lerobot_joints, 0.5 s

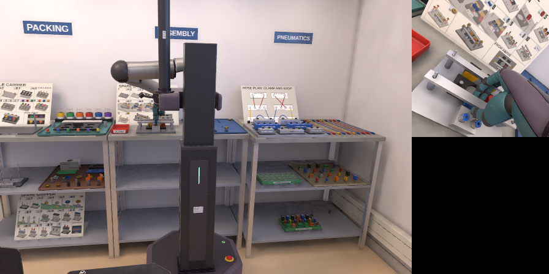R joints -95 94 -65 123 138 42 -48, 428 198 72, 2 3 -100, 100 -1 2, 17, tips 15 29 124, 24 61 126, 6 61 125, -10 44 56, -22 42 51. Torso joints 837. Base. Camera -1489 186 472, 96 -15 -25, -15 -99 3
{"j1.pos": -95.4, "j2.pos": 93.6, "j3.pos": -64.6, "j4.pos": 122.9, "j5.pos": 137.8, "j6.pos": 41.9, "j7.pos": -47.6, "grip.pos": 18, "thumb_x.pos": 14.6, "thumb_y.pos": 29.0, "thumb_z.pos": 124.5, "index_x.pos": 24.2, "index_y.pos": 60.7, "index_z.pos": 126.2, "middle_x.pos": 6.1, "middle_y.pos": 61.2, "middle_z.pos": 125.5, "ring_x.pos": -10.2, "ring_y.pos": 43.5, "ring_z.pos": 56.1, "little_x.pos": -22.2, "little_y.pos": 42.0, "little_z.pos": 51.1, "t1.pos": 837.4, "forward.pos": 0.0, "left.pos": 0.0, "turn_left.pos": 0.0}

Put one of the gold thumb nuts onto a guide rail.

{"j1.pos": -95.5, "j2.pos": 87.7, "j3.pos": -68.8, "j4.pos": 125.4, "j5.pos": 130.7, "j6.pos": 42.4, "j7.pos": -47.3, "grip.pos": 31, "thumb_x.pos": 14.6, "thumb_y.pos": 24.9, "thumb_z.pos": 124.5, "index_x.pos": 24.1, "index_y.pos": 69.3, "index_z.pos": 125.1, "middle_x.pos": 6.1, "middle_y.pos": 69.2, "middle_z.pos": 125.5, "ring_x.pos": -10.1, "ring_y.pos": 40.7, "ring_z.pos": 64.1, "little_x.pos": -21.1, "little_y.pos": 39.3, "little_z.pos": 57.4, "t1.pos": 837.4, "forward.pos": 0.0, "left.pos": 0.0, "turn_left.pos": 0.0}
